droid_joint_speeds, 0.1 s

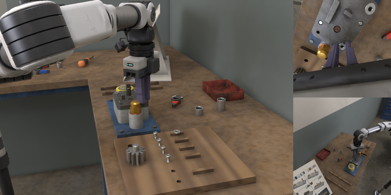R joints 77 106 -79 134 -71 87 -78, 571 -42 76, 0 0 -100, 70 71 0, 17. Torso joints 480. Base. Camera 400 -822 383, 21 91 -36, 97 -24 -3

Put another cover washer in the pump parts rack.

[0.00, 0.07, 0.18, -0.11, 0.18, 0.11, -0.05, 0.89, 0.001, 0.000, 0.000, 0.00]
